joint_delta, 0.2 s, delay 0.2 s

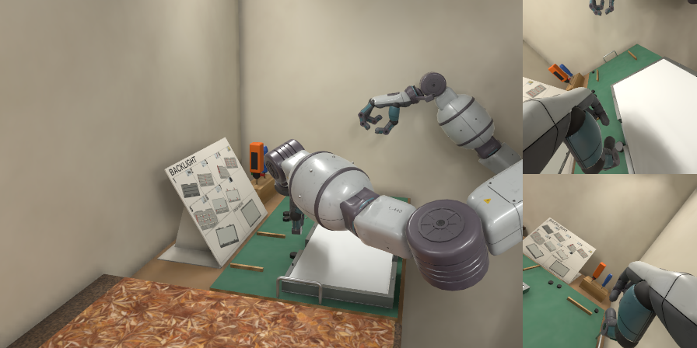R joints 15 36 27 124 47 -78 -2, 586 -482 273, 37 3 -93, 92 8 37, 6, tips 24 39 133, 26 77 136, 9 54 93. L joints 64 29 -56 83 80 -70 -40, 722 26 93, 0 0 -100, -17 99 0, 13, tips 24 -34 133, 26 -82 135, 8 -54 93. Torso joints 554. Base. Camera 444 1195 599, 30 -91 -28, -95 -31 -1

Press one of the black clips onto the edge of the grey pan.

R500500501500501500500500t500500500i500499500m500500500 L500466496409544473344501t500500500i500500500m500500500 B500500500
